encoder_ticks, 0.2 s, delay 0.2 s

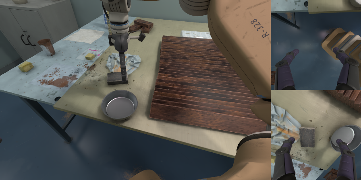R joints 130 2 -132 57 -76 49 -20, 511 -196 879, 1 0 -100, -93 36 -1, 122, tips 0 -70 147, 0 69 148. L joints 136 37 -96 112 -84 31 -146, 388 212 929, 14 -15 -98, -71 -71 0, 100, tips 0 58 146, 0 -58 147. Torso joints 310. Camera 119 -38 1179, 61 -34 -72, -48 -88 0
3528,2072,549,2699,1186,2605,1820,122,0,-70,147,0,69,148,3598,2466,957,3324,1095,2395,383,100,0,58,146,0,-58,147,310

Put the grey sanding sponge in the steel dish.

3503,2055,539,2662,1210,2598,1821,114,0,-65,146,0,65,146,3598,2466,957,3324,1095,2395,383,100,0,59,146,0,-58,147,310
